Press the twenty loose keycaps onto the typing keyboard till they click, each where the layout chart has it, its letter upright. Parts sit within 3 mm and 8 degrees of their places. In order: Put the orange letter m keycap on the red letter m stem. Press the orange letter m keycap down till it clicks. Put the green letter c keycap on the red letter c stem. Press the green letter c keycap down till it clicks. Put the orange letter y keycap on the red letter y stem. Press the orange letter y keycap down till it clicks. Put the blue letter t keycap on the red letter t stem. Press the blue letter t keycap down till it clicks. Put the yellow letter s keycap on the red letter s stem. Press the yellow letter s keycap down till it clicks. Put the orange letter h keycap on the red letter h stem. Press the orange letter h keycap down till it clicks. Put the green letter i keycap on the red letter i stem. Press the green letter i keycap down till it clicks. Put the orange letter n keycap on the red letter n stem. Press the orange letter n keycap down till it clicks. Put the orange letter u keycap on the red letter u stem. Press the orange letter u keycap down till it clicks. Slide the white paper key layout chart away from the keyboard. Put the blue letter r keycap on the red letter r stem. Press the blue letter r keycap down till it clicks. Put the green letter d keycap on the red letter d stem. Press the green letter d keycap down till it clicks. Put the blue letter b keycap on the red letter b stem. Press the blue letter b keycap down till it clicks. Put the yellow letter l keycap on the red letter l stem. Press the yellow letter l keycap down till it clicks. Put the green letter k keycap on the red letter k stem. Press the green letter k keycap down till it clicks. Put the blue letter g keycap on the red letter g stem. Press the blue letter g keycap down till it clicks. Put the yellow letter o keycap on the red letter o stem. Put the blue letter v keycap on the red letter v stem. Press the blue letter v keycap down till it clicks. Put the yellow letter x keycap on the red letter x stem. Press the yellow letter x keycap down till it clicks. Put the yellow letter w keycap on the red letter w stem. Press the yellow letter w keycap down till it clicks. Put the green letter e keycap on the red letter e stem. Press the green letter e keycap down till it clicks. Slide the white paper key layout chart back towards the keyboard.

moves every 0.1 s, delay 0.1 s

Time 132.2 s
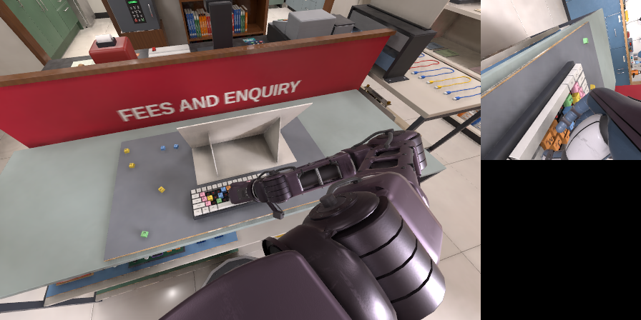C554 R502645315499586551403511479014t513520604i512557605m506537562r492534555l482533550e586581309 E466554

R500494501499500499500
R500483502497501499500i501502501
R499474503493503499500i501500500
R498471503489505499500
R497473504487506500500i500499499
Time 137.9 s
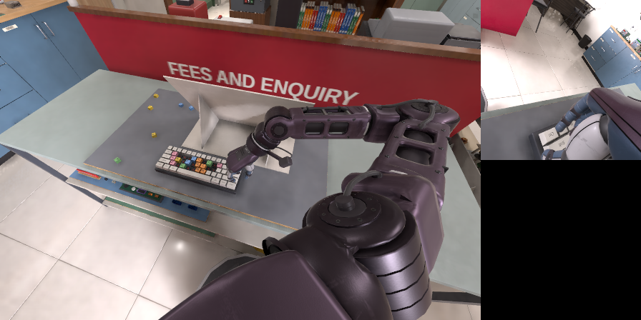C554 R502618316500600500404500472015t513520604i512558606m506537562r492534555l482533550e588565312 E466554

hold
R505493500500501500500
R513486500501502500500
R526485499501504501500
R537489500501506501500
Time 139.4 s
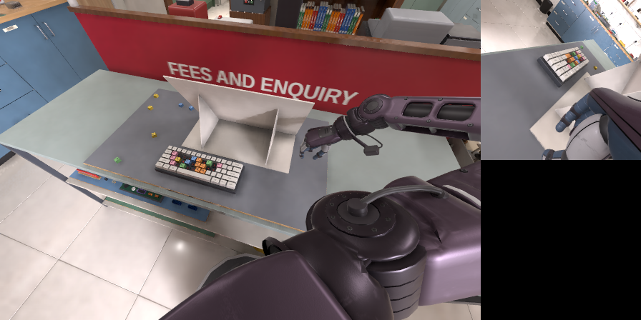C554 R560614338498600504401498516015t513520604i512558606m506537562r492534555l482533550e606541282 E466554

R521503551501513499500
R515503553501512499500
R508503554501511499500
R500504553501510498500
R489507552500508498500
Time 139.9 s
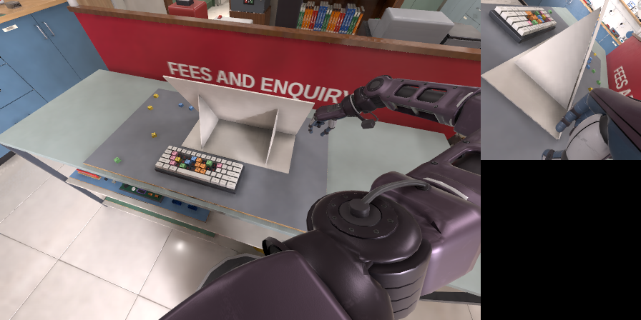C554 R570616365499600505407498537015t513520604i512558606m506537562r492534555l482533550e600551297 E466554

R479510550499506499500
R468515544498504500500
R462519536497502500500
R467519524
R478516512499500500500
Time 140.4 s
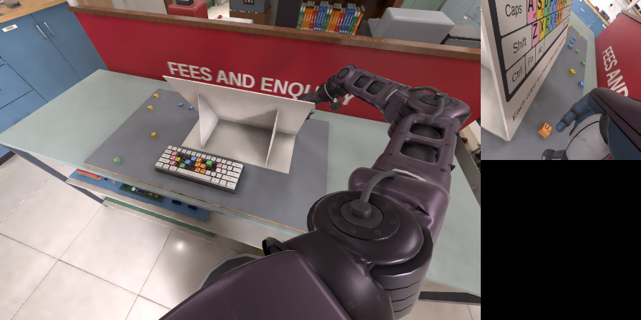C554 R558623388500600500410500544015t513520604i512558606m506537562r492534555l482533550e583565316 E466554

R490509503
R496503499
hold
hold
R497508500
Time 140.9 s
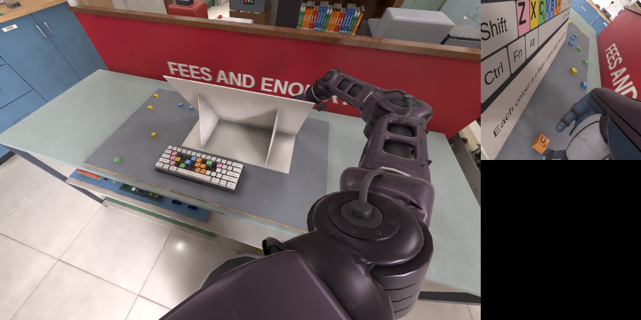C554 R554627390500600500410500544015t513520604i512558606m506537562r492534555l482533550e581567318 E466554

R496516500
R496517500500499499500
R496514500
R497507500
hold
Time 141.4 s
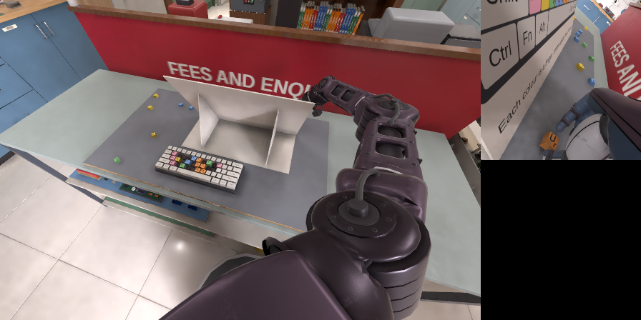C554 R553634391500600500410501544015t513520604i512558606m506537562r492534555l482533550e578570320 E466554

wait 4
R500498499
hold
hold
R499499499
hold
Rt500505500i501494500
hold
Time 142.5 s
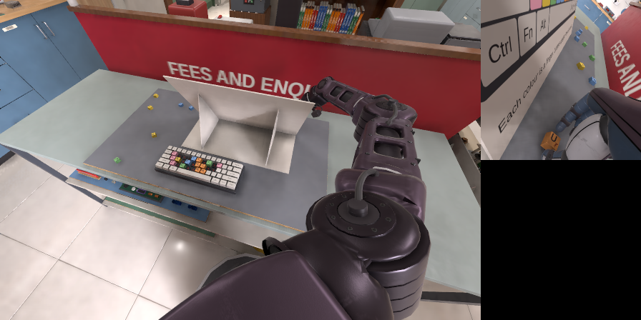C554 R553634391501600500410501544014t513521604i512558606m506537562r492534555l482533550e578570320 E466554

Ri501493500
Rt500504500i500494500
Rt500504500i500494500
Rt500501500i500497499
Rt500505498i501493497m500499499r500500499l500500499
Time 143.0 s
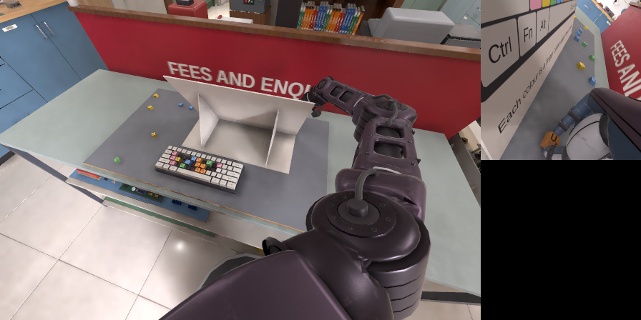C554 R553634391500600500410500544006t513525605i513550606m506537562r492534555l482533550e578570320 E466554

Rt500507498i501492497m500500497r500500497l501500498
R499499499t501509498i502492498
R499497499t501509498i501492498m500500497l501500498
R499493499m500500497r500500498l500500498
R499487499r500500498l500500498
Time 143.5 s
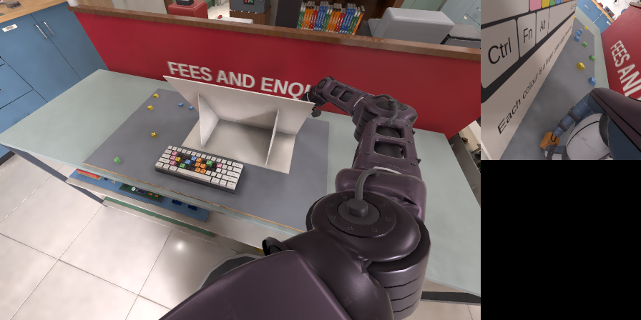C554 R553633391501600500410501544005t513526604i513549606m506537558r492534553l483533548e578570320 E466554

R499482498
R499479497501501500500m500500498r500500498l500500498
R496473496502502500500
R493462494503503500500
R490454490503503500500
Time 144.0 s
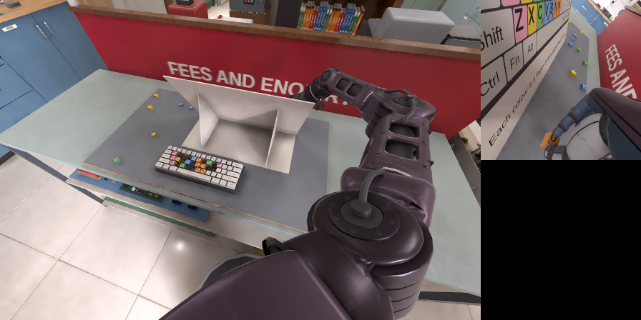C554 R552622390501600502411500546005t513526605i513549606m506537555r492533550l482533545e585563316 E466554

R488449487504504500500m500500499r500501499l500501499
R484447485504505499500
R480444484504505499500
R476443482504504499500
R473446480504503499500r499501499l500501500
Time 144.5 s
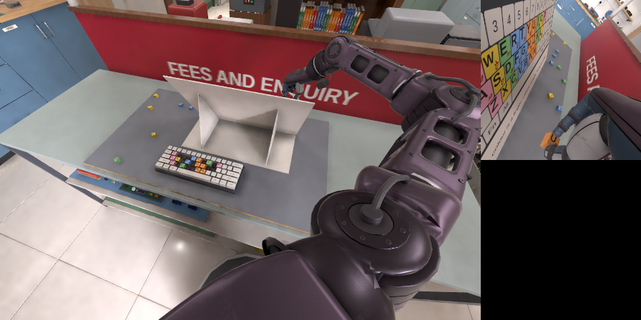C554 R543593383503599510415497553005t513526605i513549606m506537555r492534549l482534544e592555309 E466554

R471451480503502499500
R469458480501501499500
R468468480500501498500
R466475480
R463479479499499499500
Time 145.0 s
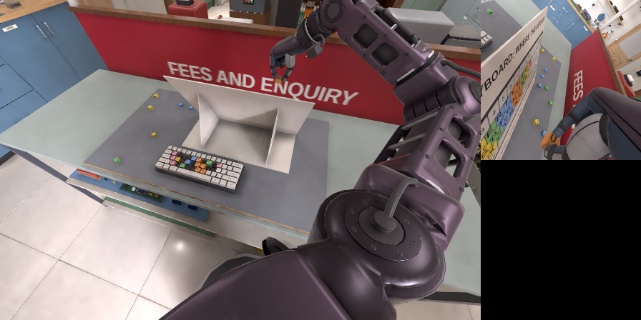C554 R528571372506599514417498555005t513526605i513549606m506537555r491535548l482535544e588554313 E466554

R459482478498499499500
R455486477497501499500
R455491477497503500500e480477513
R455494476498505500500e481475511
R456498477498508501500e478481512
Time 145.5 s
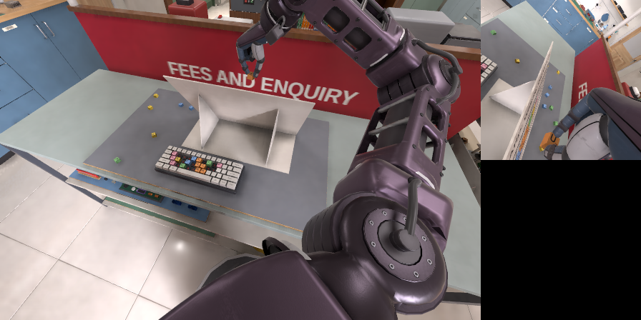C554 R505563361508599510418501558005t513526605i513549606m506537555r491535548l482535544e576546322 E466554

R456503477498510502500e474481512
R456509477499512503500e473479510
R457518477500512503500e472477508
R458529478499511503500e470477507
R463541481499508503500e470484507
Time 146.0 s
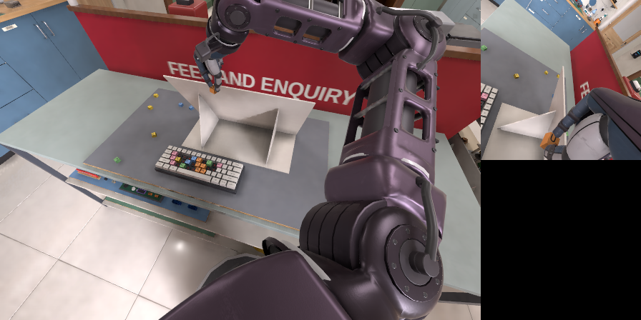C554 R482569349506600507431500573005t513526605i513549606m506537555r491535548l482535544e560534328 E466554

R470550485499504503500e474500509
R477557488498500503500e478516511
R481560490497497503500
R485560491497495503500
R488560493498493502500
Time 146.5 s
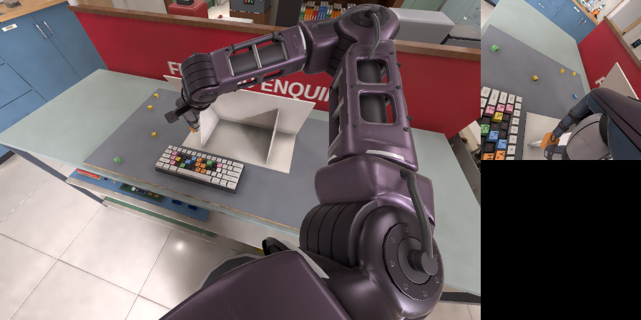C554 R468597342502600503433500574005t513526605i513549606m506537555r491535548l482535544e548542333 E466554

R492550495498494501500
R495534497499495501500
R498519498499497501500
R499508498
hold
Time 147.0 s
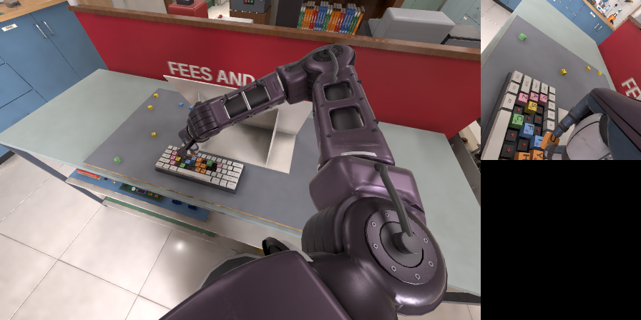C554 R465617340501600500427501568005t513526605i513549606m506537555r491535548l482535544e545552335 E466554

hold
hold
R500497499
R500491499e501491500
R500483499e501483500
R500477499e501477500
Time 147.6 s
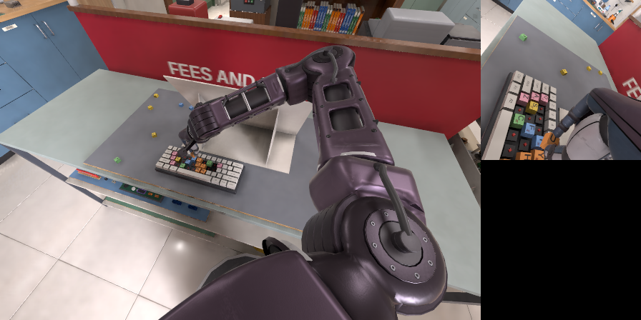C554 R465617340500600500427500568005t513526605i513549606m506537555r491535548l482535544e546551335 E466554

R500473499e501475500
R499471499e502474500
R499473499e501475500
R500477499e501477500
R500484499e499480501
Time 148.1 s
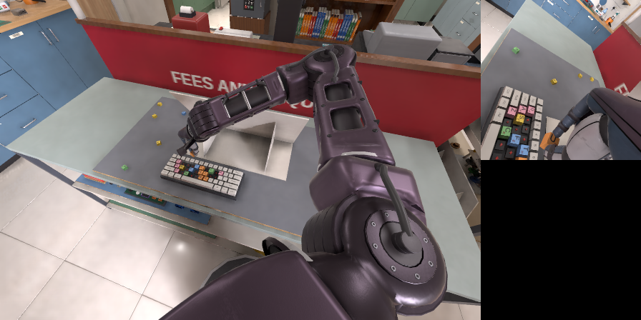C554 R465616340500600500427500568005t513526605i513549606m506537555r491535548l482535544e546550335 E466554

R500492499
R499498499
hold
hold
hold
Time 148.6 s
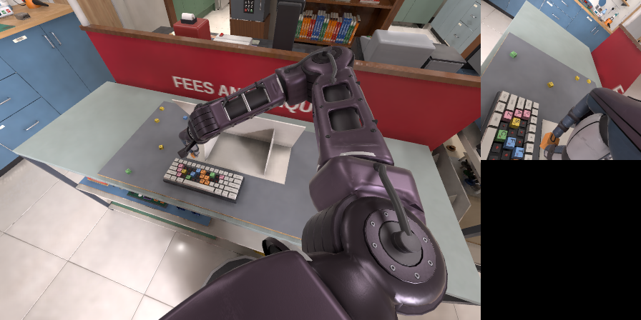C554 R465617340500600500427501568005t513526605i513549606m506537555r491535548l482535544e545552335 E466554

B498501497
B489505486
B475510470
B462516454
B453521443
